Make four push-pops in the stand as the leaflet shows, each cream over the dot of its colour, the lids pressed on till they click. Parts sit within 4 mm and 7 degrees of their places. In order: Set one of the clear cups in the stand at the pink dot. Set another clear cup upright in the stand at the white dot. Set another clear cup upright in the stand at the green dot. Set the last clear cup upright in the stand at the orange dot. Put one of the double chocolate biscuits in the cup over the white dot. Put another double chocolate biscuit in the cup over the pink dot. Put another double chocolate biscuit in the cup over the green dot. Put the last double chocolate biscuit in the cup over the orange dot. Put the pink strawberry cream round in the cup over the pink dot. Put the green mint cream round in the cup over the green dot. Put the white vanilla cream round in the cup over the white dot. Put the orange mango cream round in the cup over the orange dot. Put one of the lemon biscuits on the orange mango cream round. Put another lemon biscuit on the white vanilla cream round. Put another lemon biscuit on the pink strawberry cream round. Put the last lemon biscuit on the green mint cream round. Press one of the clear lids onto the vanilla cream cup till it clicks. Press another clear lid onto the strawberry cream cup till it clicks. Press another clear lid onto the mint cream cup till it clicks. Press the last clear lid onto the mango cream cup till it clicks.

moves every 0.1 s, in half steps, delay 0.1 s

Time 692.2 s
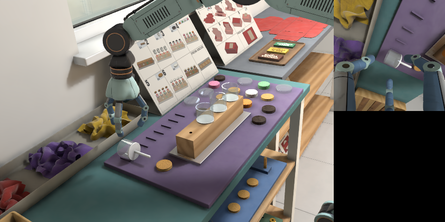C530 R454641475493599486579497439075t500455647i539522647m461523647e541555473

R480530495486492493500
R494514498
R500504500498500499500
hold
hold
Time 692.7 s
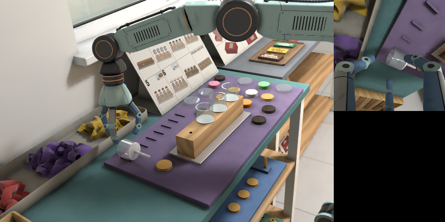C530 R452646474498598480581490442075t500455647i539522647m461523647e538569475

hold
hold
R502518501
R502536501500498500500
R500540500
R500536500
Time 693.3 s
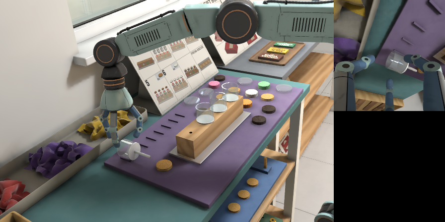C530 R452649474498598479581490442075t500455647i539522647m461523647e538571475

R502530501
R503524499
hold
R500504500
hold
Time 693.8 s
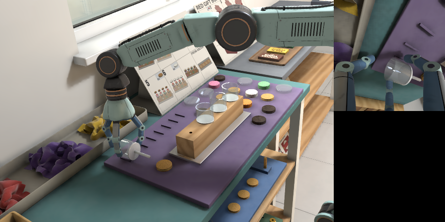C530 R452657474498598479581490443075t500455647i539522647m461523647e537575475

R500500500
Ri492495500m508495500
Ri493496503m507496503
Ri486492498m514492498
Ri484491496m516491496
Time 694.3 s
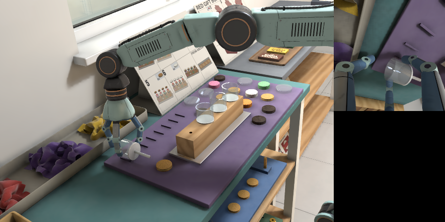C530 R452657474498598480581490443065t500455647i533518648m467519648e537575475

Ri484492495m516491495
Ri482495495m517494495
Ri481498495m519498495
hold
hold
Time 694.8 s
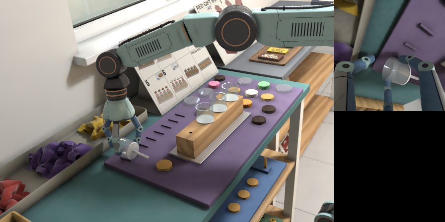C530 R452657474498598480581490443060t500455647i532514647m468514647e537575475

hold
R506468500504500501500
R517438500507502505500
R527432497517508512500
R534450495526512517500
R539454492529512519500
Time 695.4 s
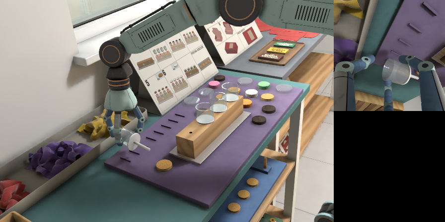C530 R455647474493599486580498440061t500455647i532514647m468514647e541555473

R543458492529512519500
R545460492529512519500
R546462495531512519500
R546466495531514519500
R548468491531514519500
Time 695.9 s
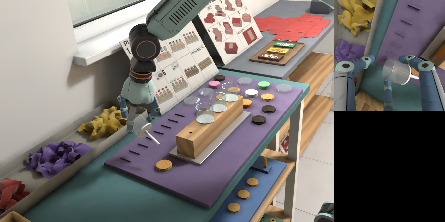C530 R467634473472594519568533435061t500455647i532514647m468514647e557523463

R550472490529514519500
R551474492529514519500
R551474492531514519500
R551474492531512519500
R553476493531514519500
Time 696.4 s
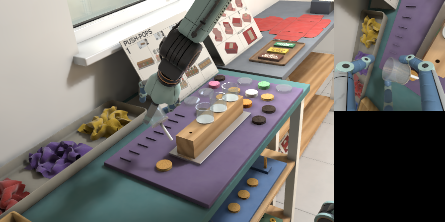C530 R480627471461580545554559440061t500455647i532514647m468514647e564515457

R553478493531514521500
R551480494529514521500
R551482494529514521500
R551484492531514521500
R551486492531514519500
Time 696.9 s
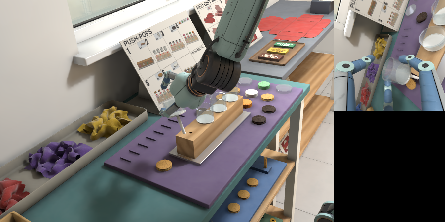C530 R496619469455553572531585457061t500455647i532514647m468514647e566514445

R553492493531514519500
R555500494531514521500
R546514495529514519500
R535524497526514516500
R520518498518508510500
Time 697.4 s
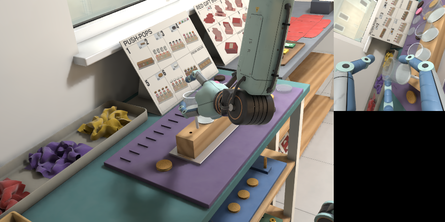C530 R509619468458522588510597480061t500455647i532514647m468514647e559526433

hold
hold
hold
R500502500
hold
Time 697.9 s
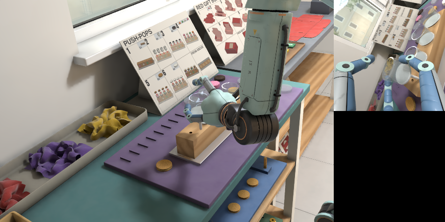C530 R511620467459516590507599485061t500455647i532514647m468514647e558528432

hold
hold
hold
R487500502
R473500505497500501500
R466502507
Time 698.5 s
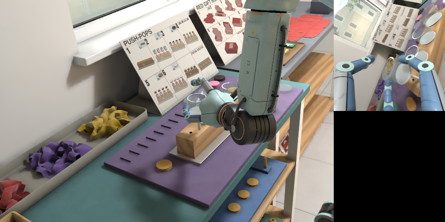C530 R508620468459517590507599484061t500455647i532514647m468514647e557528433

R468502506497500501500
R482504504
R494506500
R498510499
R498512499
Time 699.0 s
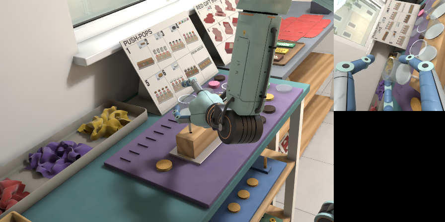C530 R503622469459518589506598483061t500455647i532514647m468514647e555530434

R500514500
R501516498
R501510498
hold
hold
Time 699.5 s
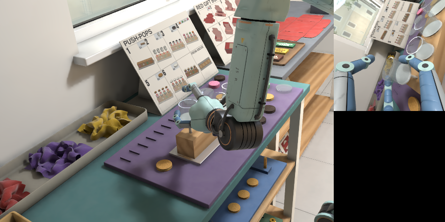C530 R503625469459518589506598483061t500455647i532514647m468514647e554533433

R499520502
R501540503
R500544500
R500540500
R500534500
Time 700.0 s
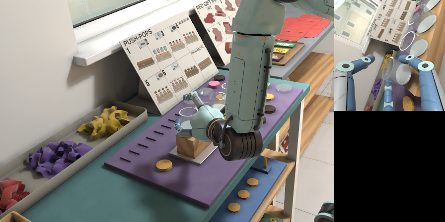C530 R504633469459518590506598483061t500455647i532514647m468514647e550540432

R500526500
R500516500
hold
hold
Ri506504500m494504500
Ri514508501m486508501
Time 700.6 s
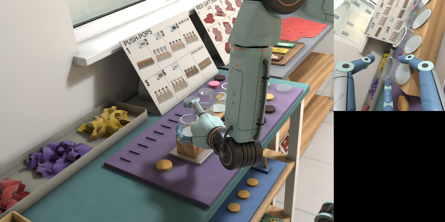C530 R504637469459518589506598483060t500455647i532513647m468513647e549543431

Ri515509501m485509501
Ri514509500m486509500
Ri505506499m495505499
Ri499503499m501503499
Ri496502500
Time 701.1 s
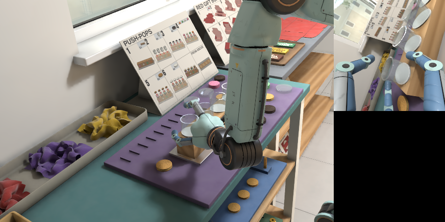C530 R503637469459518589506598483085t500455647i548524647m453524647e549543431

Ri497501500m503501500
hold
Ri499500500
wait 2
R500468500486504497500
R502438501472508495500
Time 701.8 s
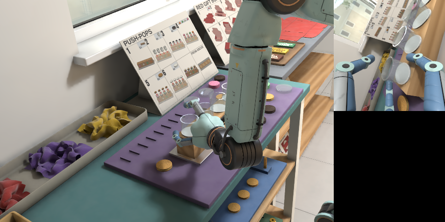C530 R503634469460522589507598479082t500455647i544525647m456525647e551539432

R511428506468510493500
R519430513467510491500
R533446522467510493500
R546466531467510493500
R553484537467510493500
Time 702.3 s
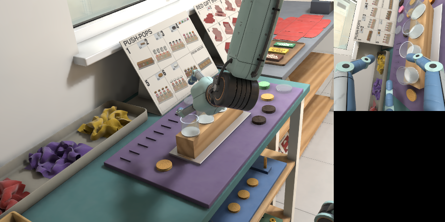C530 R511619473470551581509586449082t500455647i544525647m456525647e568513445

R556496541468510493500
R558508541469510491500
R558514541467510491500
R556516541467510493500
R554518540467510493500
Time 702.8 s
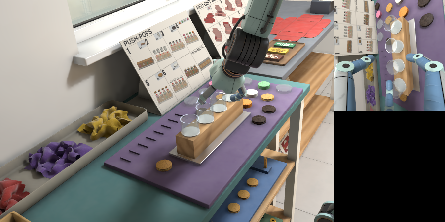C530 R527622484480575563508565425082t500455647i544525647m456525647e582501459

R554522540467510491500
R556524541467510491500
R556524541467512493500
R554524540467512493500
R552526539467510493500
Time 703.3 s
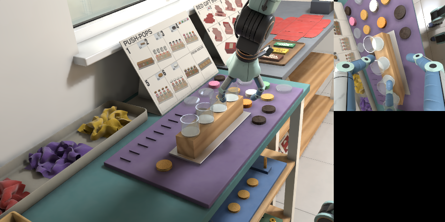C530 R543629494491592537503538407082t500455647i544525647m456525647e593496470

R552528539467508493500
R553532537467508491500
R551536535469510491500
R545540530468510493500
R534538524472508495500
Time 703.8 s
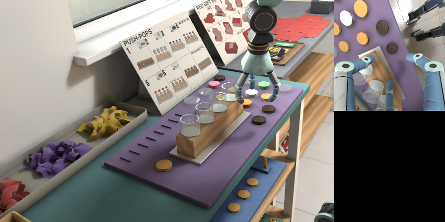C530 R557639502498600508495507400082t500455647i544525647m456525647e593498481

R519524513482504496500
R506506502494500498500
hold
R500500500
Rt500491500i503502500m497502500
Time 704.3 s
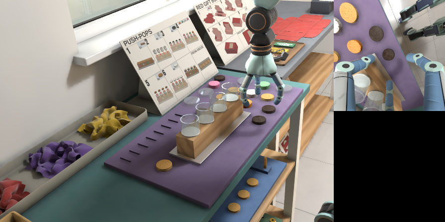C530 R560642504500600500494500400082t500455647i544525647m456525647e591500485

R500500500t500483500i513508500m487508500
Rt500469500i523514500m477513500
Rt500472500i519511500m480511500
hold
Ri507504499m493504499
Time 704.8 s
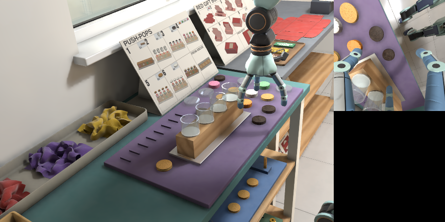C530 R560642504500600500494500400140t500420647i566538647m433538647e591500485

Rt500499500
Rt500499500
hold
R500504500t500505500i495497500m506497500
R499528502t500512500i489494500m511494500
R497552501t500512500i490494500m510494500
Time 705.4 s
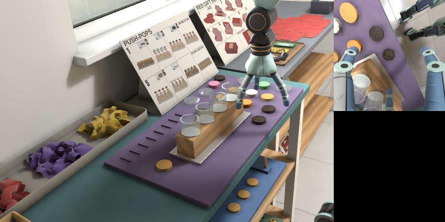C530 R560642504500600500494500400142t500419647i570540647m431540647e591500485

R497562501t500509500i491494500m510494500
R500564500t500506500i490494500m510494500
R500556500t500505500i490494500m510494500
R502548501t500506500i490495500m510494500
R502538501t500507500i490495500m510494500
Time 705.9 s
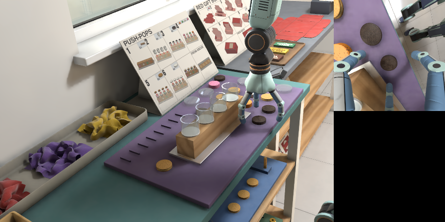C530 R560658504500600500494500400108t500434647i553530647m448530647e578511493

R500528500t500508500i490494500m510494500
R501528498t500510500i490494499m511493500
Rt500513500i490494496m512492499
Rt500516500i489494495
R502524501498498495500t500517501i489494495
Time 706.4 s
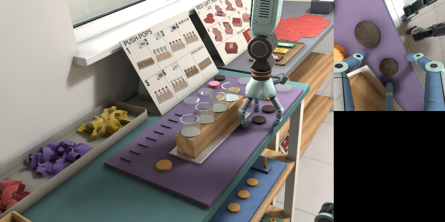C530 R560662504497600501493501400098t500437646i544525645m451528644e575514495

Rt500518501i492496498m513492499
Ri493495500m509494501
Rt500517501m503497503
R499528496
R500532494
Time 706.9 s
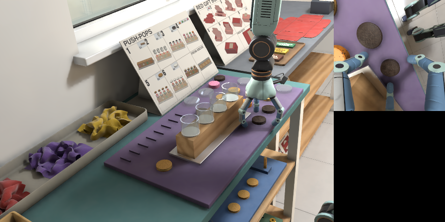C530 R560662505497600502494502400096t500440646i543528644m452530644e576514495

Rt500511501
Rt500514500i482487497m514489501
Rt500523499i473481493m525483499
Rt500527498i470480491m528482497
Rt500526498i471481492m526484498
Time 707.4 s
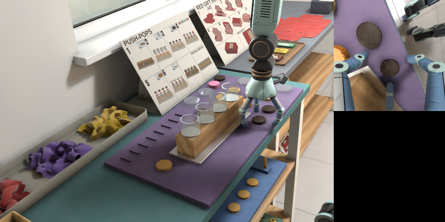C530 R560662504497600502494502400095t500439646i542526644m452528644e576514495

R499528497t500524499i473483493m525485499
R497504501t500521499m524486499
R495474502t500518500i474485494m523488499
R485436501t500508500i477486494m514493499
R482410496t500509499i487492484m510494498
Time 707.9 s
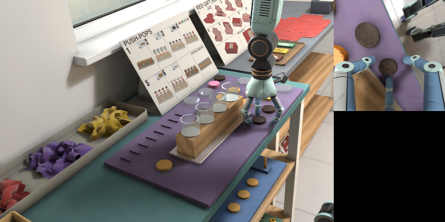C530 R559657504498600501494501400048t500461645i522513640m473516644e580509491

R471404492t500514492i489493485m510494489
R456408493t500501494i500500496m498501489
R437418493t500500492i504502504m496503492
R422430492t500502493m502499497
R416456492t500506494m505497500
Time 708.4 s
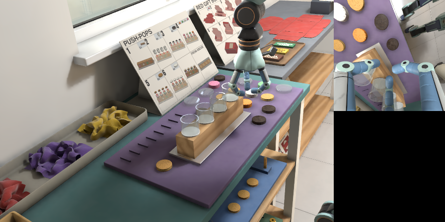C530 R547633503499600501494501400035t500468638i516509631m477514633e591499481

R416478492t500508497m504497500
R425498491t500507499m503498500
R441512492t500504499i498499499m502499499
R468514495t500505497i493496496m507496496
Rt500501499i499500499m502499499
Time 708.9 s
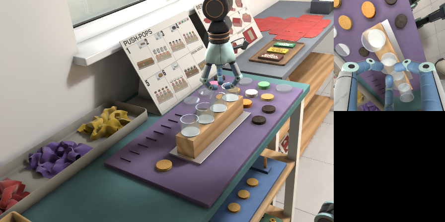C530 R527630501500600500494500400024t500478632i516509632m483510632e583504481

R500500500t500503499i497498498m505497498
Rt500500502i504503502m497502502
hold
hold
Ri502501501
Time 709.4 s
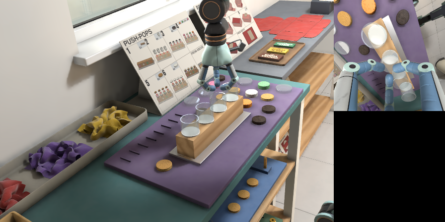C530 R527630501500600500494500400022t500480633i516509632m484509632e583503481

hold
hold
R527482503t500488501i510506500m490506500
R556470504t500484504i514508505m486508505
R580492507
R592526511
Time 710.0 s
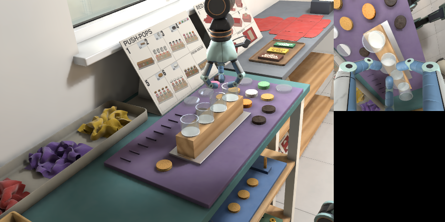C530 R535627502499600500494500400046t500468635i526515635m473515635e591499480

R585550511
R579566510
R567578508
R551582505
R533576503
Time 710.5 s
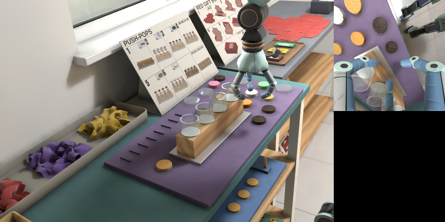C530 R557643504499600500494500400055t500464637i531518637m469518637e587503487

R518564502
R508536501
R502510501
hold
hold
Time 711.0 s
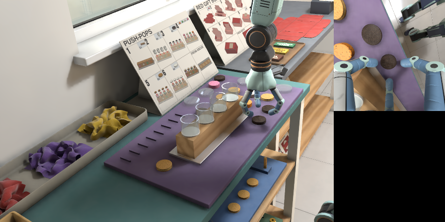C530 R560654504500600500494500400055t500464637i531518637m469518637e581508492

hold
hold
hold
R498524499
R496546499
R498546499
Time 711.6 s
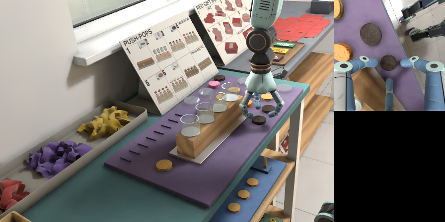C530 R560659504500600500494500400055t500464637i531518637m469518637e577512494

R500536500
R500520500
hold
hold
R502512501t500514496i490494496m510494496
R502514501
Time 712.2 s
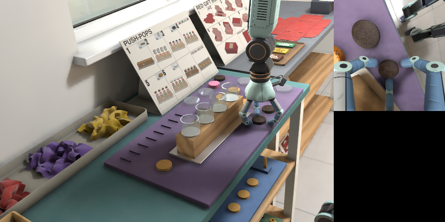C530 R560663504499600500494500400055t500464636i531518636m469518636e574515496

R500514500i489494497m511494497
R499510502t500497500i500500499m500500499
Rt500497498i496498497m504498497
Rt500501497i492495495m508495495
Rt500505497i490494495m511494495
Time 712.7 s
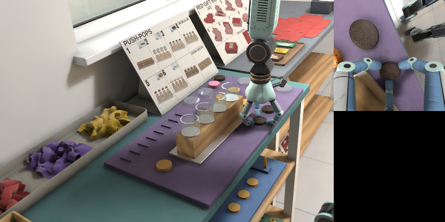C530 R560665504500600500494500400042t500472632i526514632m474514632e573517496

R499500504t500505498i491495496m510495496
R499474502t500507499i490495497m511494497
R497446501t500507498
R492422497
R485410495i489495496m511494495
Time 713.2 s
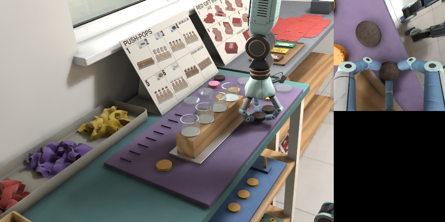C530 R559657504499600500494500400040t500473632i525513632m475513632e581508491

R470408494500500500500
R455414495
R435420492
R423432490
R415454489
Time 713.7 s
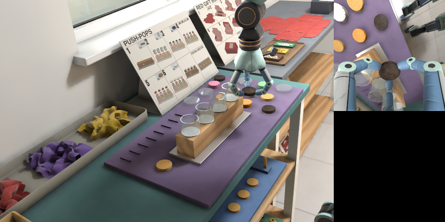C530 R547633502499600501494501400039t500473632i524513632m475513632e592498480

R413476489
R425498491m510493495
R443514493
R469512498
R492504499
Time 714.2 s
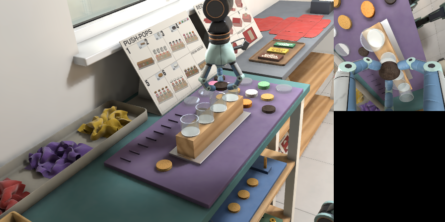C530 R528630500500600500494500400039t500473632i524513632m475513632e584503481

hold
hold
hold
hold
hold
hold
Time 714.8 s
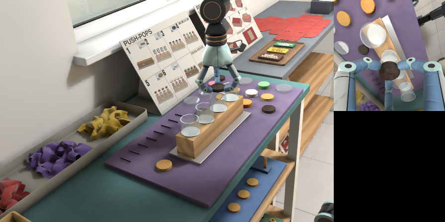C530 R527630500499600500494500400039t500473632i524513632m475513632e583503481

hold
R498508499
R497518501
R497522501i491494495m510493494
R500522500
R500514500
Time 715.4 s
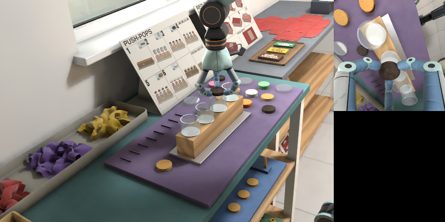C530 R527634501499600500494500400039t500472632i524513632m475513632e580505482

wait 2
Rt500505497i493496496m508494496
Rt500502499i497499499m503498499
Rt500499500i501501500m499501500
Rt500497500i503502500m497502500
Rt500495502i504502501m496502502
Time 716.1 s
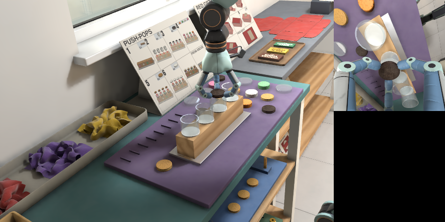C530 R527635501499600500494500400042t500471632i525513633m473513633e580506482

Rt500493505i507504505m494504505
Rt500496503i505504504m496503504
Rt500499501i502503503m499502502
Rt500500501i500501501
Rm501501500
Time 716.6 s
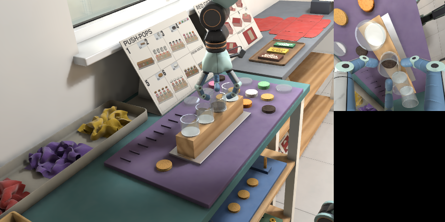C530 R527635501499600500494500400055t500465636i531518637m469517637e580506482

R501496503t500499501
R502478524500506500500
R506460551500512500500
R509470577500516500500
R512490599500516500500
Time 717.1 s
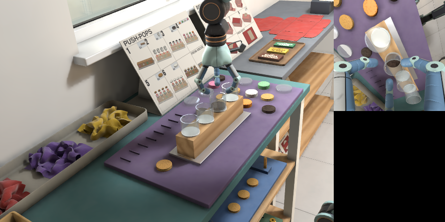C530 R528629508499600500488500401055t500464637i531518637m469518637e583504485

R509506607501516498500
R507514608501518498500
R510524605500518500500
R511528603502518501500
R512528606502518501500
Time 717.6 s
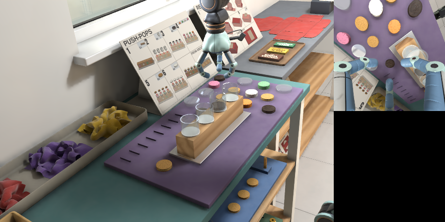C530 R531633537500600499472499404055t500464637i531518637m469518637e581512499

R512530606502516501500
R511532603502516501500
R513534602503518499500
R513536602503518499500
R512538599502518501500
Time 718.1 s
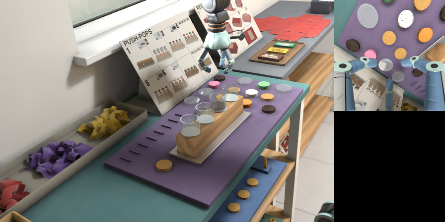C530 R535641566500600500456500410055t500464637i531518637m469518637e579526516

R510540599502518501500
R510542594502516501500
R509542577502514501500
R507538560502512501500
R503524533
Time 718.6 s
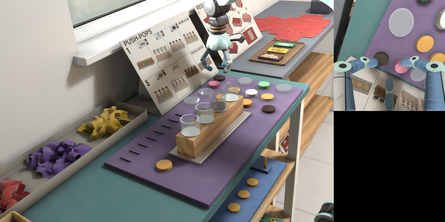C530 R539652590500600499443500418055t500464637i531518637m469518637e579545530

hold
hold
hold
hold
hold
